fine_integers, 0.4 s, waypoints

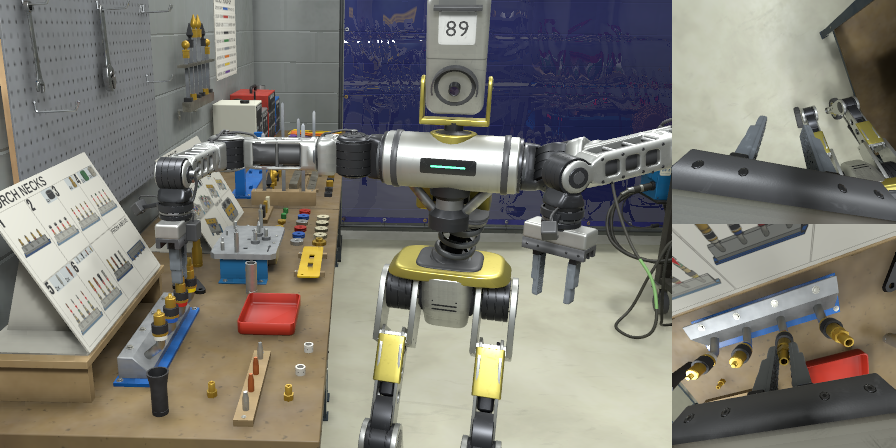R 397 -490 136, 1 0 -100, -98 -18 -1, 15. L 375 223 182, 0 0 -100, -46 -89 0, 47. Base. Camera 1493 156 618, -92 -27 -29, -28 96 1
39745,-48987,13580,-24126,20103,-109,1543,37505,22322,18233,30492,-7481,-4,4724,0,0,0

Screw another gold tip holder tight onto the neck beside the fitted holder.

39719,-49001,13525,-13420,28395,-69,0,37477,22344,18253,30480,-7471,113,4724,-2,-1,2
